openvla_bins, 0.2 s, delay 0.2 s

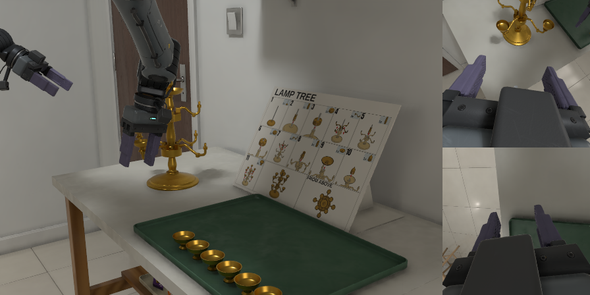R -193 28 1156, -23 94 25, 72 -1 69, 57. L -451 -168 1406, 82 57 8, -8 25 -97, 94. Base. Camera 450, -2 -97 -25

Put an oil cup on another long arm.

152 147 95 130 116 111 155 128 128 128 128 128 128 255 128 128 128
